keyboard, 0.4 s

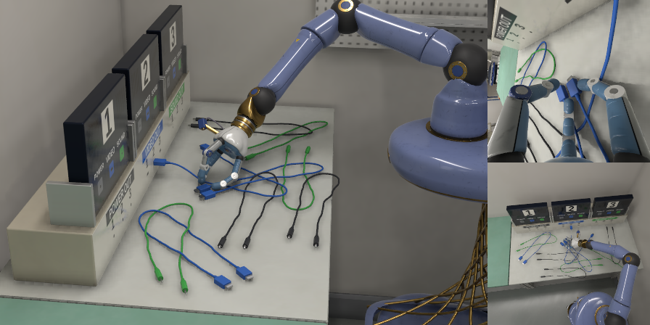R -83 816 1655, -53 59 -61, 38 81 44, 33, tips 0 -25 147, 21 12 146, -21 12 146. Base. Camera 1645, 0 42 91, 100 -1 0

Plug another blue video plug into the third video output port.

> a3 f11 s3
